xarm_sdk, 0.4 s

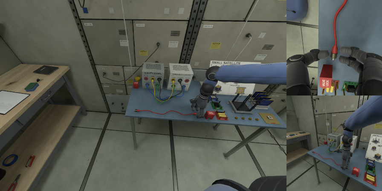R 620 -520 28, 0 -3 -100, 98 -18 0, 28, tips 0 -26 159, 15 25 160, -15 24 160. Base. Camera 134 -25 760, 71 -11 -70, -16 -99 -1
arm.set_servo_cartesian([620.4, -519.9, 28.1, 179.7, 1.8, 79.8])
arm.set_gripper_position(157)
arm.move_thumb(0.0, -26.1, 158.5)
arm.move_index(15.2, 25.0, 160.0)
arm.move_middle(-15.2, 24.2, 160.1)
base.move(0.0, 0.0, 0.0)

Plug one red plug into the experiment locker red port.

arm.set_servo_cartesian([621.4, -519.8, 25.0, 179.8, 1.7, 76.8])
arm.set_gripper_position(158)
arm.move_thumb(0.0, -26.8, 158.4)
arm.move_index(15.2, 25.5, 160.3)
arm.move_middle(-15.2, 24.2, 160.2)
base.move(0.1, 0.1, 0.0)
